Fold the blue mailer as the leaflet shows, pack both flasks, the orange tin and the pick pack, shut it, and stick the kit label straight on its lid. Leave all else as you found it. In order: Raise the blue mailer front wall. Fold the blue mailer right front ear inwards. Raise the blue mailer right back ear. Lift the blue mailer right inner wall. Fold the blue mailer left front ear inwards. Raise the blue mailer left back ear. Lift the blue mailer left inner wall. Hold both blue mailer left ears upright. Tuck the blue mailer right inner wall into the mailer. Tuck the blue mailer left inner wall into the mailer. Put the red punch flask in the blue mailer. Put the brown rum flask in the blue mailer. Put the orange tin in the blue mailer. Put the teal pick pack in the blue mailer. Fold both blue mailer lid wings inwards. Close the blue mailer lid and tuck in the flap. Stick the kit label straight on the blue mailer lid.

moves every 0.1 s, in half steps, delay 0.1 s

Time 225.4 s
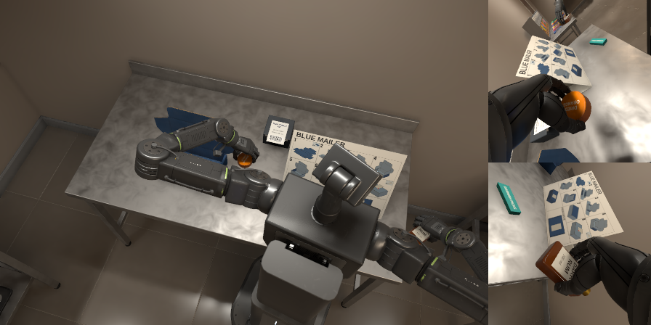C560 R660825362510598516443493582050t513508605i518572605m504572605r489572602l477568592e663742277 L503815432500600500401500511051t513493605i518429605m503430605r489436602l477434592e436740387

B495510501
B491518501
B488525502
B484533503
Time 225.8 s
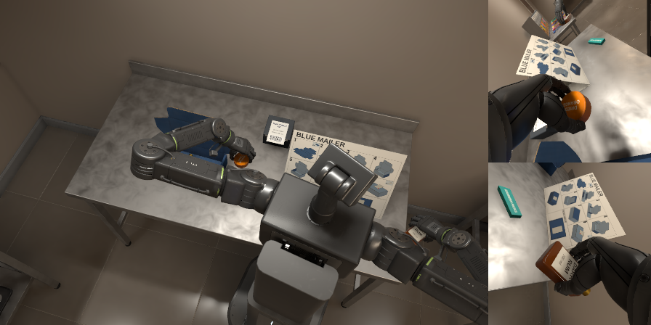C560 R655825362510598516443492582050t513508605i518572605m504572605r489572602l477568592e659742277 L498815432500600500401500510051t513493605i518429605m503430605r489436602l477434592e431740387

B481539504
B478545504
B475550504
B472555504
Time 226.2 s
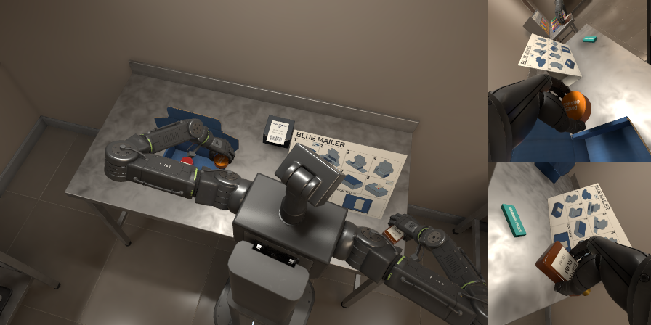C560 R633825363510598516442493581050t513508605i518572605m504572605r489572602l477568592e636742278 L474815431500600500400500509051t513493605i518429605m503430605r489436602l477434592e407740385

B471559505
B469562505
B468565506
B467566506
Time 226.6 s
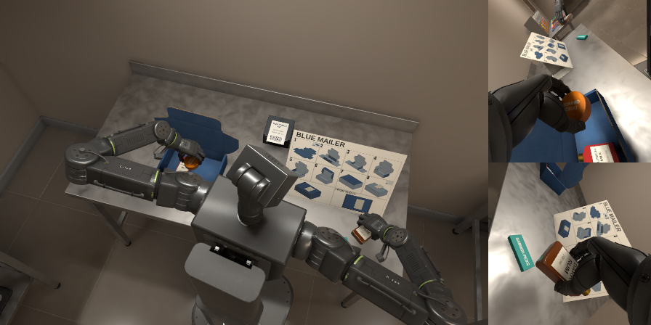C560 R603825364510598516441493580050t513508605i518572605m504572605r489572602l477568592e608742279 L444815429500600500400500508051t513493605i518429605m503430605r489436602l477434592e378740382

B467567506
B467566505
Rt502523496m500493500 B468565505
B469563505
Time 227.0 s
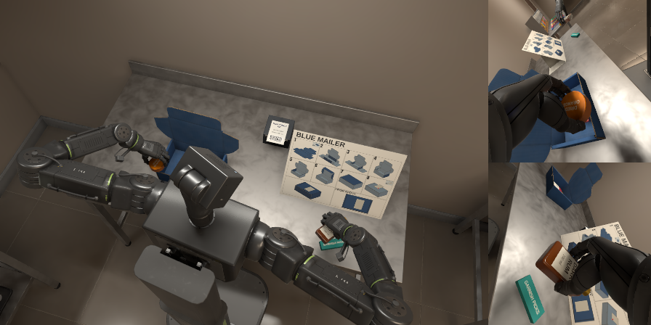C560 R572825365510598516440493579051t513508605i518572605m504572605r489572602l477568592e578742279 L411815427500600500400500506051t513493605i518429605m503430605r489436602l477434592e346740379

B470560505
B472556505
B474552505
B477547504
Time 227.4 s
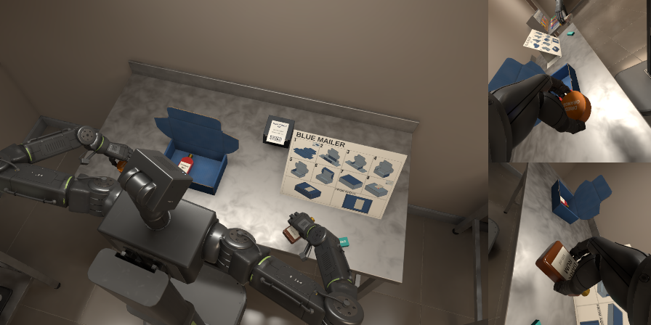C560 R544825365510598517439493579050t514508605i518572605m504572606r489572602l477568592e552742279 L383815425501600500400501505051t513493605i518429605m503430605r489436602l477434592e319740376

B480541503
Rt499522496i499486499m500493499r500497499 B483534503
B487527503
B490520502
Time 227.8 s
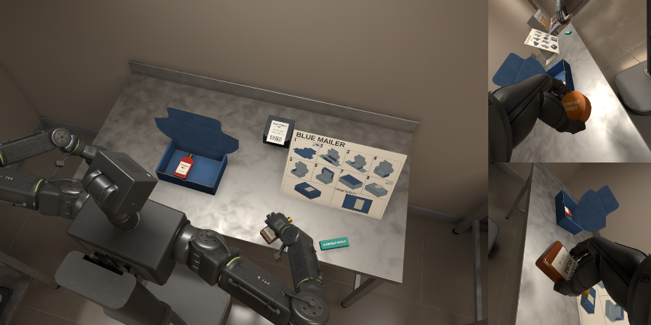C560 R527824364510598517438493578050t514508605i517571605m503572606r489572602l477568592e536742279 L365815423501600500400501504051t513493605i518429605m503430605r489436602l477434592e302740374

B494513501
hold
hold
hold
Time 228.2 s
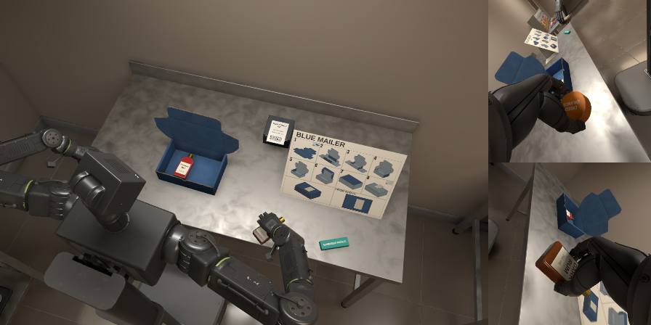C560 R524825364509598517438493578050t513508604i517571605m503572606r489572602l477568592e533742279 L362815423501600500400501504051t513493605i518429605m503430605r489436602l477434592e298740373

hold
hold
hold
R477498517500496500500
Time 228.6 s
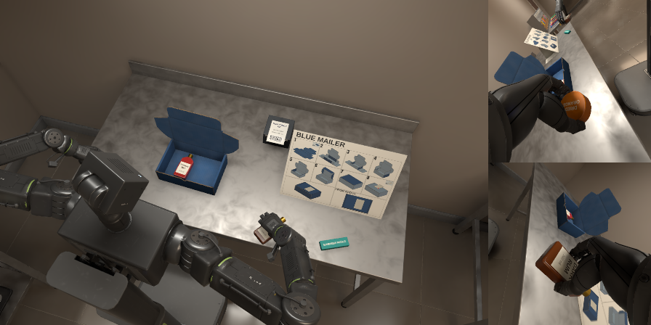C560 R524825364509598517438493578051t513508604i517571605m503572606r489572602l477568592e533742279 L362815423500600500400500504051t513493605i518429605m503430605r489436602l477434592e298740373

R454500539500492500500
R422502567500486500500
R398502586500482500500
R383502598500480500500
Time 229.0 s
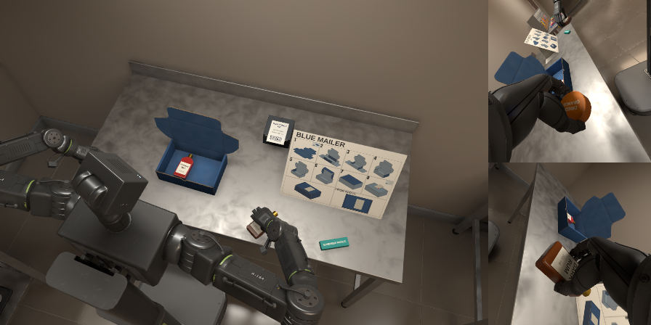C560 R513825374508598516432493573051t513508604i517571605m503572606r489572602l477568592e539746289 L362815423500600500400500504051t513493605i518429605m503430605r489436602l477434592e298740373

R379502603502480501500
R379500603502482501500
R380500601503482499500t499523496i500487499r501496500
R380500601503482499500e504612653
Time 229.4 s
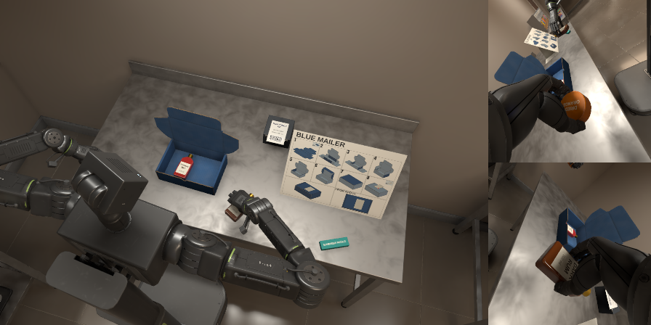C560 R493826391506598517424493565050t513508604i517571605m503572606r489572602l477568592e546765309 L362815423500600500400500504051t513493605i518429605m503430605r489436602l477434592e298740373

R380500601503480499500
R378500602502480501500
R378502600500478500500
R381504604500478500500
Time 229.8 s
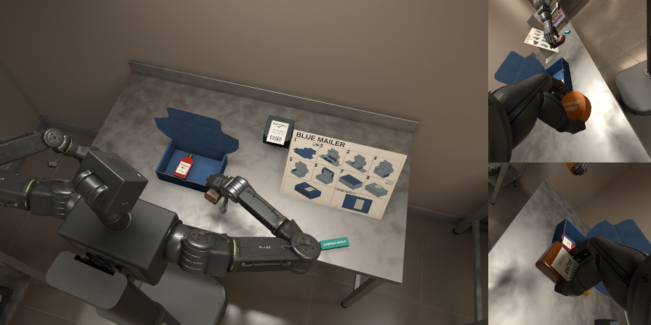C560 R475827407504598518418493557050t512508604i518571605m503572606r490572602l477568592e544778329 L362815423500600500400500504051t513493605i518429605m503430605r489436602l477434592e298740373

R393508608500476500500
R423524619502472501500
R457538625503468499500
R490544615503468499500
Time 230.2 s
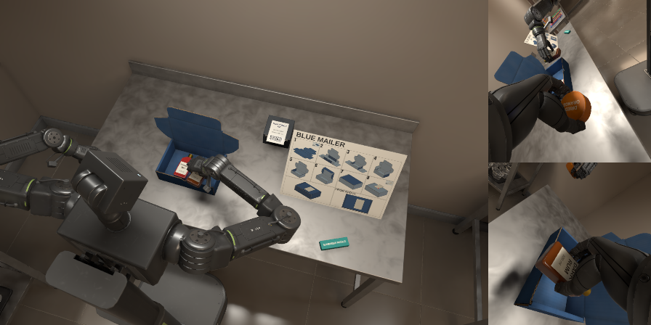C560 R457830429501598518410493542050t512508604i518571605m503572606r490572602l477568592e530789360 L362815423500600500400500504051t513493605i518429605m503430605r489436602l477434592e298740373

R507540592503474499500
R512524555502484501500
R508510524502492501500
hold
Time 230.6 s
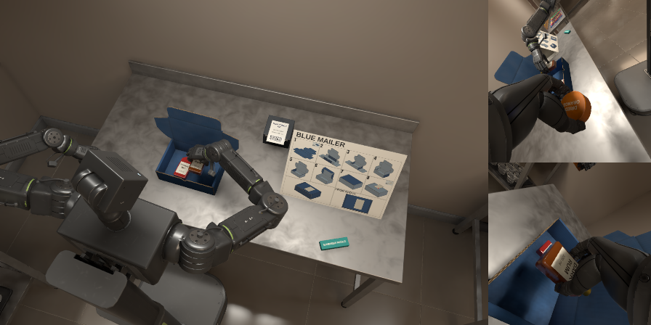C560 R457836441499598518405493531051t512508604i518571605m503572606r490572602l477568592e523790368 L362815423500600500400500504051t513493605i518429605m503430605r489436602l477434592e298740373

hold
hold
hold
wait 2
R503498497 Li498514498m502509498
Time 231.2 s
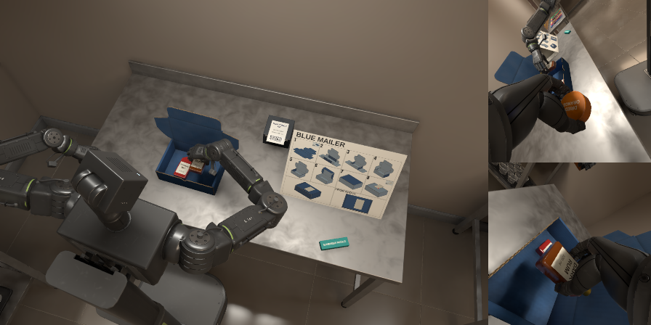C560 R457836441499598518405493531051t512508604i518571605m503572606r490572602l477568592e523790368 L362815423500600500400500504051t513493605i518429605m503430605r489436602l477434592e298740373

R505498498
hold
Rt501523497r500496500
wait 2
R499516496
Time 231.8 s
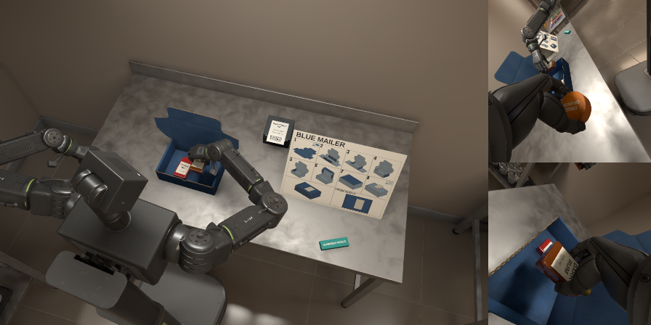C560 R458836441499598518405493531051t513508605i518571605m503572606r489572602l477568592e523790368 L362815423500600500400500504052t513494605i517429605m504430605r489436602l477434592e298740373

R501534496
R501560496e488520498
R501576496
R501584496
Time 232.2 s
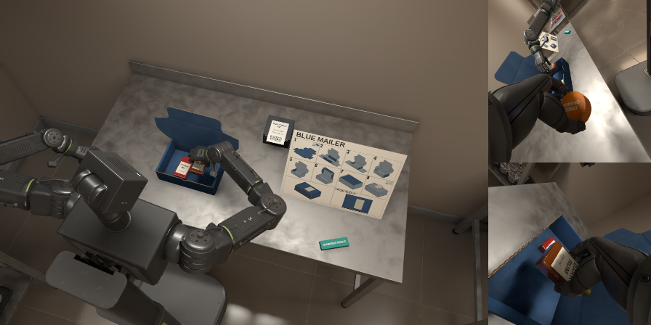C560 R458843441499598518405493531051t513508605i518571605m503572606r489572602l477568592e522793367 L362815423500600500400500504052t513494605i517429605m504430605r489436602l477434592e298740373

R501582496
R501566496
R501548496
R501532498
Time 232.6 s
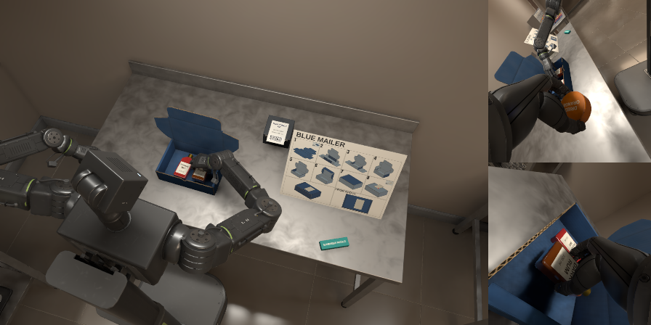C560 R458856441499598518405493531051t513508605i518571605m503572606r489572602l477568592e518798366 L362815423500600500400500504052t513494605i517429605m504430605r489436602l477434592e298740373

R501524498
hold
hold
hold
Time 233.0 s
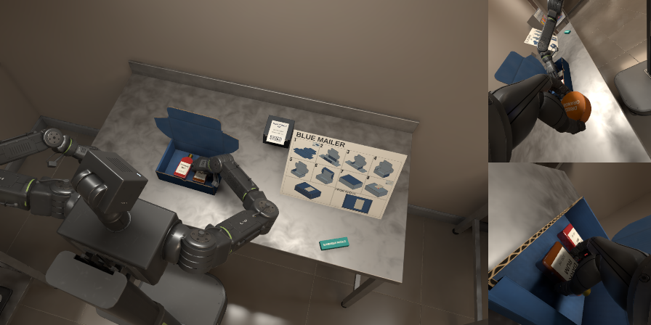C560 R458860441499598518405493531051t513508605i518571605m503572606r489572602l477568592e517799366 L362815423500600500400500504052t513494605i517429605m504430605r489436602l477434592e298740373

Rt501518498i500490499m500495499r500498500
Rt500506500i500497500m500498500r500499500 Lt501477497i500513499m500509499
Rt500499500i500501500m500501500r500501500l500501500
Rt500499500i500501500m500501500r500501500l500502500
Rt500499500i500502500m500502500r500502500l500503500
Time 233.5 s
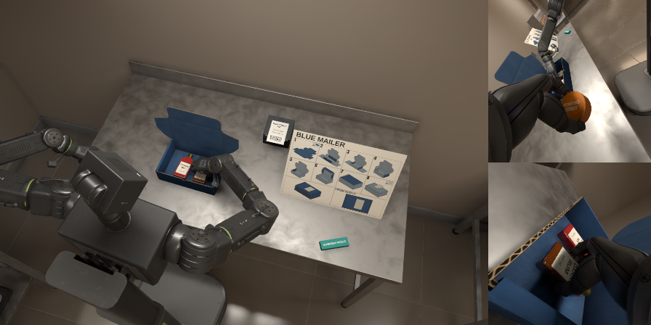C560 R458860441499598518405493531055t513505605i518573605m503573606r489573602l477570592e517799366 L362815423500600500400500504052t513494605i518429605m504430605r489436602l477434592e298740373

Rt500498500i500502500m500503500r500503500l500503500
R501500498t500495500i500505500m500505500r500505500l500506500
Rt500496500i500503500m500503500r500503500l500506499
R501496498t500498500
R501476498l500503499
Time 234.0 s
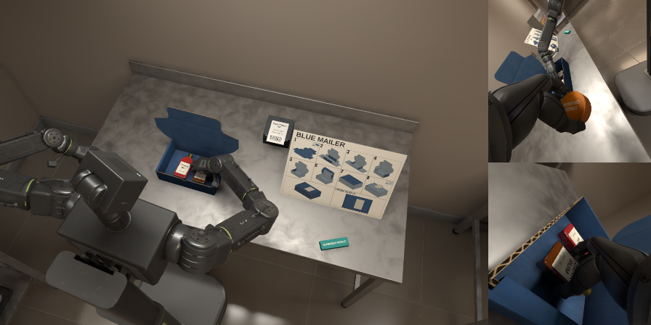C560 R458860441499598518405493531063t512501605i518577605m503577606r489577602l477576591e517799366 L362815423500600500400500504052t513494605i518429605m504430605r489436602l477434592e298740373

R501452496l500501500
R501422498l500501500
R501398496
R510386489500502500500e540448502
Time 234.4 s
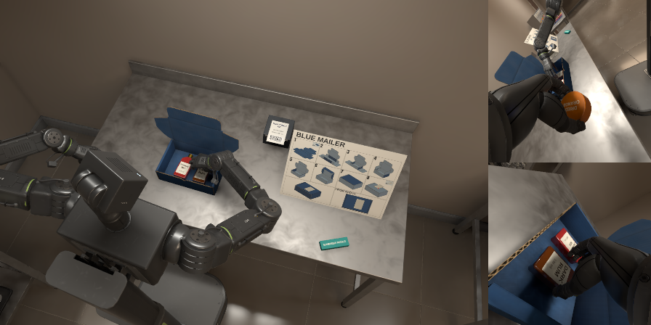C560 R458849441499598519405493531063t512501605i518577605m503577606r489577602l477578591e520795366 L362815423500600500400500504052t513494605i518429605m504430605r489436602l477434592e298740373

R527388478500506500500 L503498497
R560412458497514501500 L519502501500502500500
R592442436495522502500 L540506506500504500500
R615468418495528502500 L568512512500506500500
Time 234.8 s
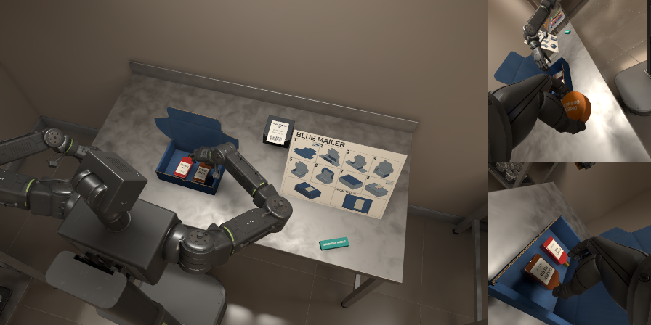C560 R466833436500598518408493538063t512501605i518577605m503577606r489577602l477578591e530787360 L364816423501600500400501504052t513494605i518429605m504430605r489436602l477434592e299741375

R624482411493530502500 L587514517500508500500
R627486410493530502500 L597516520502510501500
R627488410493530502500 L601518522502510501500
R627488410493530502500e542442373 L601518522503510499500
